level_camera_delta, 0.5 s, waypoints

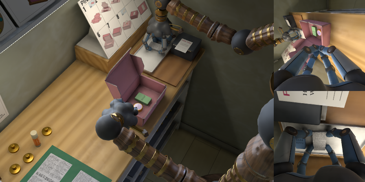R 151 1152 1278, 1 100 0, -94 1 -34, 69, tips 0 -45 178, 41 2 177, 2 43 177, -41 -2 177. L -4 1048 770, 19 67 72, 32 64 -69, 0, tips 0 7 179, 9 -2 181, 0 -11 179, -10 -2 180. Base. Camera 1983, 3 77 64, 100 -4 0

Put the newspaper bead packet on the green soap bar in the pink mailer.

R498484497500500500485t500506498i494494498m495491497r506504498 L500500500t500475483i463502472m500534474r536501473 B500500500
